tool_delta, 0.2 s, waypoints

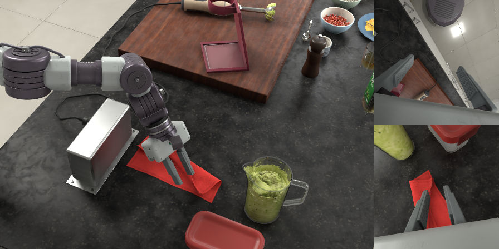R 20 982 702, 43 81 -41, -69 0 -72, 32. L -360 708 1265, 0 100 0, -36 0 93, 104. Camera 1025, 2 74 67, 100 -2 0

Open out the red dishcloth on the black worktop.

R502496504498505502500 L500500500500500500500
